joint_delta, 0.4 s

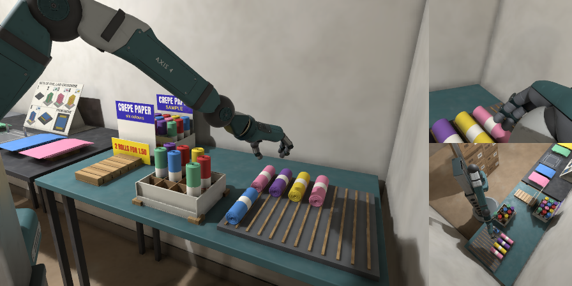R joints 90 32 98 -6 34, 97 -690 153, 34 -38 -86, -44 -87 22, 45, tips 15 17 124, 22 77 126, 4 77 126. Torso joints 558. Base. Camera -492 -233 432, 86 -41 -32, -43 -90 0

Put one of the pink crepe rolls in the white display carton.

R534587390524644499t500500500i500500500m500500500 B500500500
